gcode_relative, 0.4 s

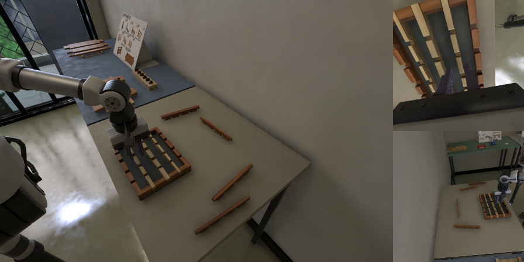R 491 175 63, 0 -1 -100, -100 5 0, 25. Base. Camera 391 -282 542, 46 59 -67, 78 -62 -1

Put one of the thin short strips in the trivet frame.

G91 G1 X40.1 Y-5.6 Z12.3 A0.0 B0.0 C0.5 S29.1
